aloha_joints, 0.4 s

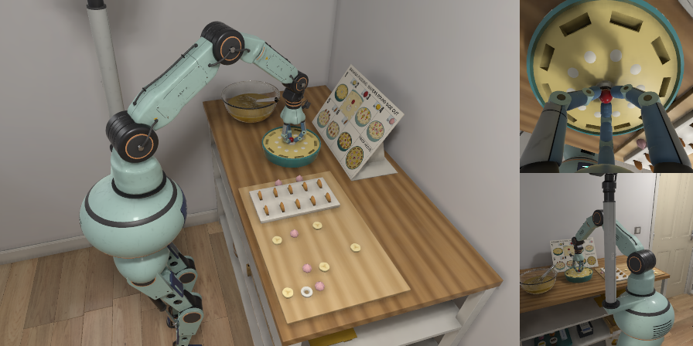R joints -19 47 80 -2 49 109, 562 198 66, 1 1 -100, 3 -100 0, 18, tips 0 -18 146, 15 8 146, -14 8 145. Torso joints 320. Base. Camera 104 -980 921, 21 74 -63, 96 -27 0
[-0.334, 0.820, 1.396, -0.027, 0.851, 1.894, 0.12, 0.000, -0.018, 0.146, 0.015, 0.008, 0.146, -0.014, 0.008, 0.145, 0.320, 0.000, 0.000, 0.000]

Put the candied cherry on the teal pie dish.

[-0.334, 0.821, 1.395, -0.027, 0.852, 1.894, 0.19, 0.000, -0.024, 0.146, 0.019, 0.010, 0.146, -0.019, 0.011, 0.146, 0.320, 0.000, 0.000, 0.000]
